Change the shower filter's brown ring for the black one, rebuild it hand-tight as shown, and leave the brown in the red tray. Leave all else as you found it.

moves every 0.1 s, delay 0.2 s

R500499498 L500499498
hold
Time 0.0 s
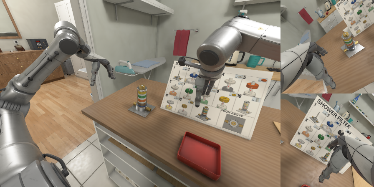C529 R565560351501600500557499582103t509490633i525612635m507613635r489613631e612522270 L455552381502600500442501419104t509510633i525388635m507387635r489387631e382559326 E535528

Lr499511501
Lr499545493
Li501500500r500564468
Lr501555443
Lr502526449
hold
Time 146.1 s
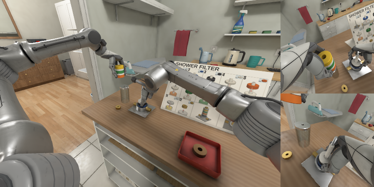C529 R506587385472595509525498597041t514520634i526577636m507576635r489547560e575547294 L472552404524596484442501418038t514478634i526424636m507424635r489453560e390522324 E535528

Rt500499500i500501500m500502500 Lt499479495
R500499498t499495500i500505500m500506500 Lt499479495
Rt499492500i500509500m500511500r500498505 Lt499479495
Rt498490500i500512500m500512500r500497507 Lt499479495
Ri500510500m500510500r500497507 Lt499479495
Rt499497500r500499506 Lt499479495
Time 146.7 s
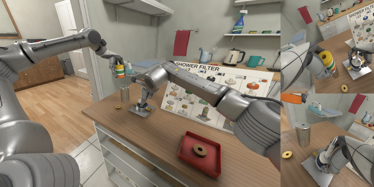C529 R506587385472595509525498597049t513516634i526582636m507581636r489547561e575547294 L472552404524596484442501418038t514478634i526424636m507424635r489453560e390522324 E535528

Rt500501500 Lt499479495
Rt500501500r500500503 Lt499479495
Lt499479495
Lt499479495
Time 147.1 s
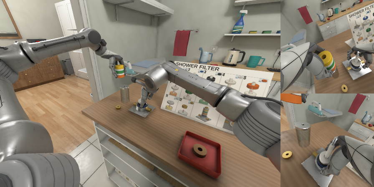C529 R506587385472595509525498597068t512508634i526593636m507593636r489543570e575547294 L472552404524596484442501418038t514478634i526424636m507424635r489453560e390522324 E535528

Lt499479495
Lt499479495
Lt499479495
Lt499479495
Lt499479495
R500498498 Lt499479495
Lt499479495
Lt499479495
Lt499479495
R501498498 Lt499479495
R502493498 Lt499479495
R503487498 Lt499479495
R508481496 Lt499479495
R515478494 Lt499479495
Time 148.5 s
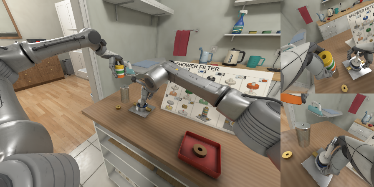C529 R507586385472595509525499597068t512509634i526593636m507593636r489543571e575546293 L472552404524596484442501418038t514478634i526424636m507424635r489453560e390522324 E535528

R523477492 Lt499479495
R528478489 Lt499479495
R530483484500498500500e528500491 Lt499479495
R529488479499496500500 L501498498t499479495
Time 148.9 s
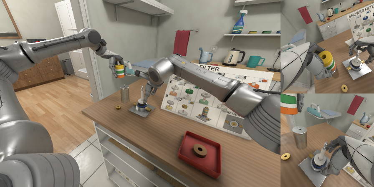C529 R511580384472595509525498597068t512509634i526593636m507593636r489543571e580542292 L472552404525596484442501418038t514478634i526424636m507424635r489453560e390522324 E535528

R529491476499494500500 L503498496t499479495
R529492474499494500500 L507498494t499479495
R529493473500494499500 L511499492t499479495
R528493474500494499500i500499500 L515499490t499479495
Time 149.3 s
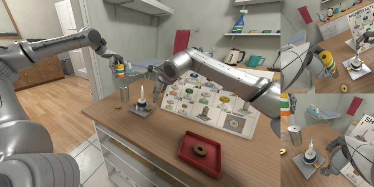C529 R524572376471595508521498598068t512509634i526593636m507593636r489543571e593541287 L472551404524596484442501418038t514478634i526424636m507424635r489453560e390522324 E535528

R528493474499494500500 L517499489t499479495
R529493473499494500500 L519499487t499479495e505493503
R530495474499494500500 L520498487t499479495
R530497475499493499500e526511481 L521497487t499479495
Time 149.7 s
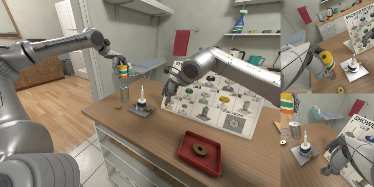C529 R535570366472596506513498599067t512509634i526593636m507593636r489543571e607542279 L478551401524596484442501418038t514478634i526424636m507424635r489453560e391522325 E535528

R530500477499493499500 L520499487t499479495
R530500478499493499500 L520498487t499479495
R529500477499493499500 L520498487t499479495
R528501476499494499500 L521499487t499479495
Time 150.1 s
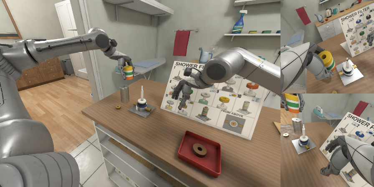C529 R548569357472596503504498600067t512509634i526592636m507593636r489543571e619546271 L486551396524596484442501418038t514478634i526424636m507424635r489453560e393520326 E535528

R527501477500494499500 L521499488t499479495
R525501480500495499500 L521498488t499479495
R520501484499496499500 L520498487t499479495
R514500488499497499500 L519499487t499479495
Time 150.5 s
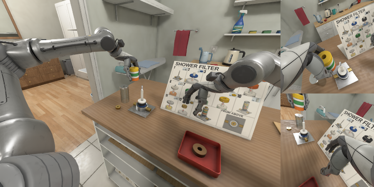C529 R559570348474596501496498600067t512509634i526592636m507593636r489543571e628549261 L494551392524596484442501418038t514478634i526424636m507424635r489453560e395518328 E535528

R507500494 L516502489t499479495
R502499497500499500500 L512505491t499479495
R500499499 L506508494t499479495
L502508497t499479495
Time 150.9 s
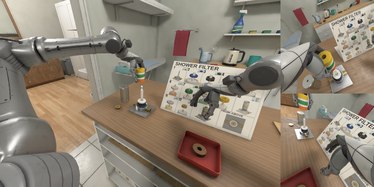C529 R565570343475597500491498600067t512509634i526592636m507593636r489543571e632550256 L501551388524596484442501418038t514478634i526424636m507424635r489453560e398516330 E535528

L500504498t499479495
Lt499479495
Lt499479495
Lt499479495
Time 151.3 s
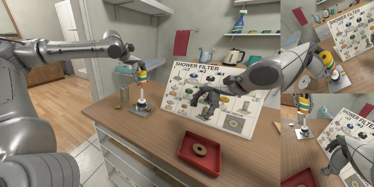C529 R566570343475597499491498600067t512509634i526592636m507593636r489543571e633550256 L504555386524596484442501418038t514478634i526424636m507424635r489453560e398516330 E535528

Lt499479495
L500500499t499479495
L500501499t499479495
L501503500501500501500t499478495
L501504500t499478495
L501506500t499479495
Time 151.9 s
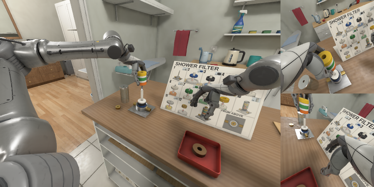C529 R566570343475597499491498600067t512509634i526592636m507593636r489543571e633550256 L503555386524596484442501418038t514478634i526424636m507424635r489453560e398517330 E535528

L500507499t499479495
L500507499t499478495
L500507499t499478495e503497501
L501507499t499478495
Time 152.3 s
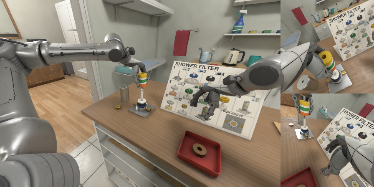C529 R566570343475597499491498600067t512509634i526592636m507593636r489543571e632550256 L504558387524596485442502418038t514478634i526424636m507424635r489453560e398517331 E535528

L501506498t499478495
L500506498t499478495
L500506498t499478495
L500504498t499478495
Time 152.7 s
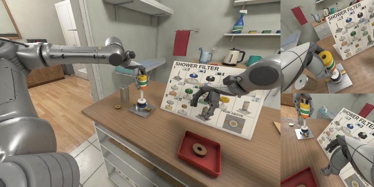C529 R566570343475597499491498600067t512509634i526592636m507593636r489543571e632550256 L504562387524596485442502418038t514478634i526424636m507424635r489453560e398517331 E535528

L500502498t499478495
L500500499t499478495
Lt499478495
Lt499478495
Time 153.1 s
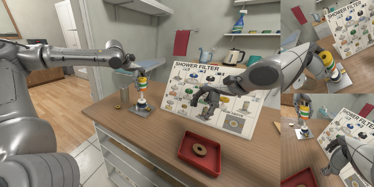C529 R566570343475597499491498600067t512509634i526592636m507593636r489543571e633550256 L504564387524596485442502418038t514478634i526424636m507424635r489453560e398517331 E535528

L500499498t499478495
Lt499478495
L500500498t499478495
L500501498t499478495
L500503499t499478495
L500505499t499478495
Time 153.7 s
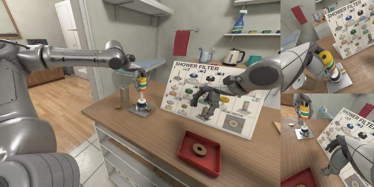C529 R566570343475597499491498600067t512509634i526592636m507593636r489543571e633550256 L504565387524596485442502418038t514478634i526424636m507424635r489453560e398517331 E535528

L500507499t499478495
L500507498t499478495
L500507498t499478495
L500508498t499478495
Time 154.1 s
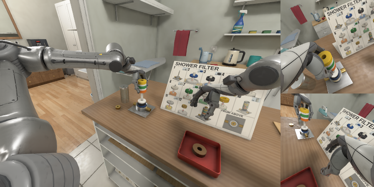C529 R566570343475597499491498600067t512509634i526592636m507593636r489543571e633550256 L504567387524596485442501418038t514478634i526424636m507424635r489453560e398518331 E535528

L500508498t499478495
L500507498t499478495
L500507498t499478495
L500508499t499478495
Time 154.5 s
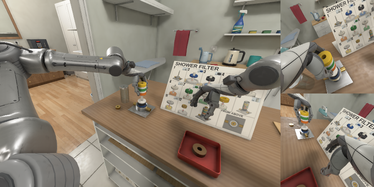C529 R566570343475597499491498600067t512509634i526592636m507593636r489543571e633550256 L504571387524596485442502418038t514478634i526424636m507424635r489453560e398519331 E535528

L500508499t499478495
L500507498t499478495
L500507498t499478495
L501508498t499478495
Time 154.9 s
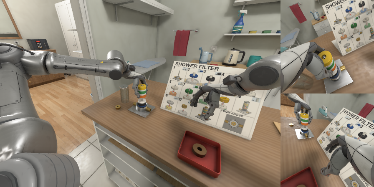C529 R566570343475597499491498600067t512509634i526592636m507593636r489543571e633550256 L504575387524596485442502418038t514478634i526424636m507424635r489453560e398520332 E535528

L501508498t499478495
L501506498t499478495
L500505498t499478495
L500505498t499478495
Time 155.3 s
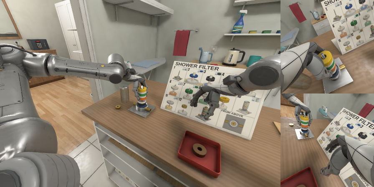C529 R566570343475597499491498600067t512509634i526592636m507593636r489543571e633550256 L504579387524596485442502418038t514478634i526424636m507424635r489453560e398520332 E535528

L500504498t499478495
L500502498t499478495
Lt499478495
Lt499478495
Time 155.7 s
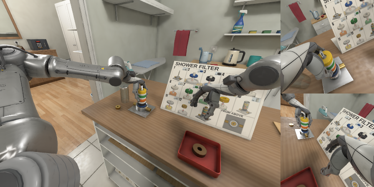C529 R566570343475597499491498600067t512509634i526592636m507593636r489543571e633550256 L504581387524596485442502418038t514478634i526424636m507424635r489453560e398521332 E535528

Lt499478495
Lt499479495
L500499498t499484497i499508499m500507498
Lt500494499i500503499m500503499
Lt500501500i500499500m500499500
hold
Lt500501500
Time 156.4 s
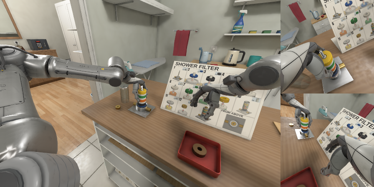C529 R566570343475597499491498600067t512509634i526592636m507593636r489543571e633550256 L504581387524596485442502418038t514478634i526423636m507424635r489453560e398521332 E535528

Lt500501500i500499500m500499500
Lt500503500i500497500m500497500
Lt499506500i500492500m500492500r500501503
Lt499508500i499490500m500490500r500501506
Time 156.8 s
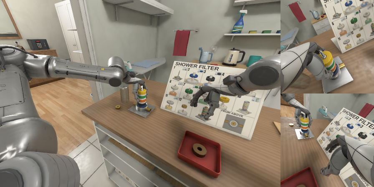C529 R566570343475597499491498600067t512509634i526592636m507593636r489543571e633550256 L504581387524596485442502418043t514480634i526421636m507422636r489453560e398521332 E535528

Lt499509500i500490500m500489500
Lt498510500i500490500m500490500r500501506
Li500492500m499492500r500502505
L501499499r500502504
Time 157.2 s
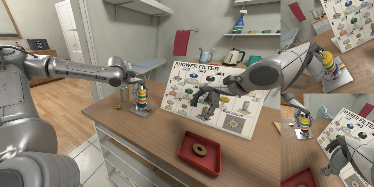C529 R566570343475597499491498600067t512509634i526592636m507593636r489543571e633550256 L504581387524596485442502418063t512489634i526410636m507410636r489454566e398521332 E535528

hold
Lr500500501
Lr500500501
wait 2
L500494499t500502500i500498500m500497500
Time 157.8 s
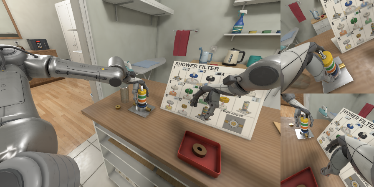C529 R566570343475597499491498600067t512509634i526592636m507593636r489543571e632550256 L504581387524596485442502418075t511495634i526403636m506404636r489456571e398521333 E535528

L500488499
L500482499
L500478499
L500475499
L501471498
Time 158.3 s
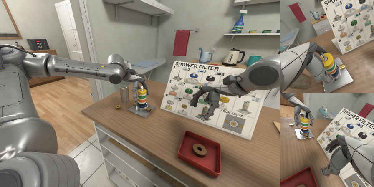C529 R566570343475597499491498600067t512509634i526592636m507593636r489543571e633550256 L504578387524596485442502418079t511497634i526402636m506401636r489456571e398520332 E535528

L501470498
L499470499500500501500e505490499
L495472502501500502500
L489474507502500503500
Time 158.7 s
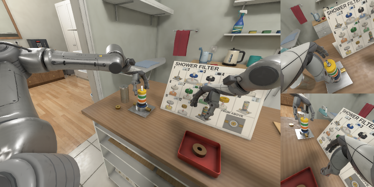C529 R566570343475597499491498600067t512509634i526592636m507593636r489543571e633550256 L504568387524596485442502418079t511497634i526402636m506401636r489456571e398519331 E535528

L479482515503500505500
L470488523505500507500
L465496527507500508500
L464501529508500508500
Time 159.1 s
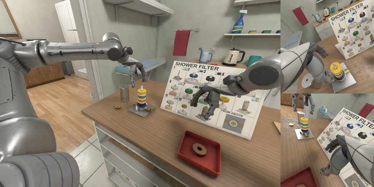C529 R565570343475597499491498600067t512509634i526592636m507593636r489543571e632550256 L499557391520597488442501418079t511497634i526402636m506401636r489456571e398517330 E535528

L465506529508500508500
L467509527507500507500
L474513520506500505500
L482517512504499504500
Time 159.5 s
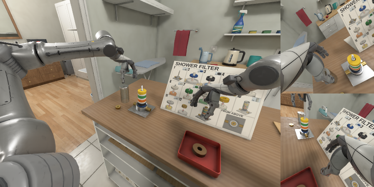C529 R566570343475597499491498600067t512509634i526592636m507593636r489543571e633550256 L484557403510599497442503419079t511497634i526402636m506401636r489456571e395519329 E535528

L492522504
L498525500501500501500
L501526499
L501524499
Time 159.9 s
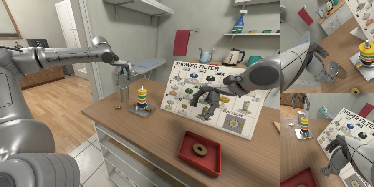C529 R566570343475597499491498600067t512509634i526592636m507593636r489543571e633550256 L476565410504600502442504418079t511497634i526402636m506401636r489456571e393522328 E535528

L501518498
L500513498
L499506498
hold
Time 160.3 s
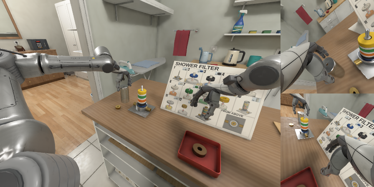C529 R566570343475597499491498600067t512509634i526592636m507593636r489543571e633550256 L476575410504600503442504419079t511497634i526402636m506401636r489456571e393523328 E535528

hold
hold
Lt500498500i500501500m500503500
L500498497t501497500i500503500m500505500
hold
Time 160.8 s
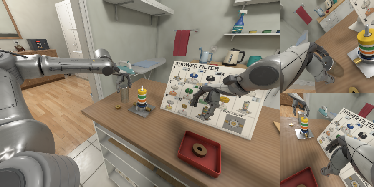C529 R566570343475597499491498600067t512509634i526592636m507593636r489543571e633550256 L476577410504600503442504419079t511497634i526402636m506401636r489456571e392524328 E535528

Lt501497500i500503500m500505500
Lt501496500i500503500m500505500
Lm500505500
Lt501496500i500503500m500505500
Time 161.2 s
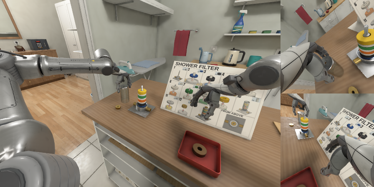C529 R566570343475597499491498600067t512509634i526592636m507593636r489543571e633550256 L476577409504600503442505419071t511493634i526405636m506407636r489456571e392524328 E535528

Lt501496500i500503500m500505500
Lt501496500i500503500m500506500
Lt501496500i500503500m500506500
Lt501496500i500504500m500506500
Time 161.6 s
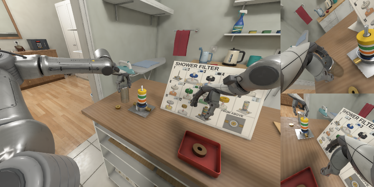C529 R566570343475597499491498600067t512509634i526592636m507593636r489543571e633550256 L476577409504600503442504419061t512489634i526409636m506413636r489456571e392524328 E535528

Lt501496500i500504500m500501500
Lt500501500i500504500
Lt500501500i500505500
Li500505500
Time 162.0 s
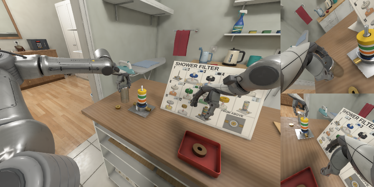C529 R566570343475597499491498600067t512509634i526592636m507593636r489543571e633550256 L476577409504600503442504419055t513486634i525412636m506417636r489456571e392524328 E535528

Li500506499
Lt500498500i500501499m500502499
Lt501491499i500503499m500504498r500500499
Lt501485498i499505499m500507498r500500497
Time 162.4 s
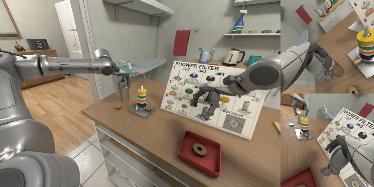C529 R566570343475597499491498600067t512509634i526592636m507593636r489543571e633550256 L476577409504600503442504419054t512488634i526418636m506417636r489456571e392524328 E535528

L500494498t501482498i499508499m500508498
L501488498t501484498r500500497
L501480499t501484498i499510499m500509498r500500497
L501475499t501484498i499509499r500500497
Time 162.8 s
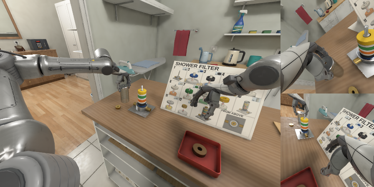C529 R566570343475597499491498600067t512509634i526592636m507593636r489543571e633550256 L475576409504600503442504419051t513485634i526417635m506418635r489456569e392524328 E535528

L500470498t501484498r500500497e504492500
L500468498t501483498r500499497
L500466498t501483498r500499497
L500467498t501483498r500499497
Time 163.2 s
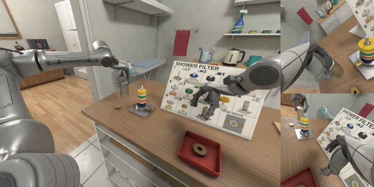C529 R566570343475597499491498600067t512509634i526592636m507593636r489543571e633550256 L476568409504600503442504419050t513485634i526418635m506419635r489456565e393522327 E535528

L500467499t501483498r500499497
L501466499t500483498
L501466498t500483498r500499499
L501467498t500483498r500499499
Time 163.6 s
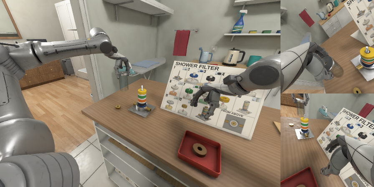C529 R566570343475597499491498600067t512509634i526592636m507593636r489543571e633550256 L475553409504600503442505419050t513485634i526418635m506419635r489455561e394519328 E535528

L503469495t500483498
L507471492t500483498
L513476488t500483498
L518480484t500483498
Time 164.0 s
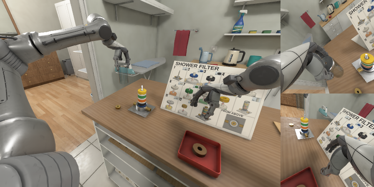C529 R566570343475597499491498600067t512509634i526592636m507593636r489543571e633550256 L476540408504600503442505419050t513485634i526418635m506419635r489454560e397516329 E535528

L521484482t500483498e510488502
L522484482t500483498
L522485481t500483498
L523488480t500483498
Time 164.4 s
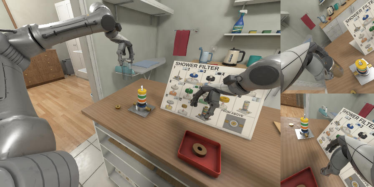C529 R566570343475597499491498600067t512509634i526592636m507593636r489543571e633550256 L483533403504600503442505419050t513485634i526418635m506419635r489454560e400513329 E535528

L524492480t500483498
L524496479t500483498
L524498479t500483498
L524499479t500483498
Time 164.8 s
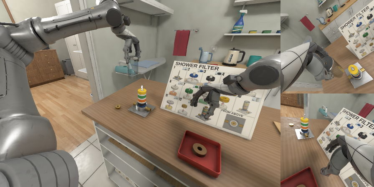C529 R566570343475597499491498600067t512509634i526592636m507593636r489543571e632550256 L493529396504600503442505419050t513485634i526418635m506419635r489454560e403509330 E535528

L521501481t500483498e509491502
L517503483t500483498
L511506488t500483498
L506508493t500483498
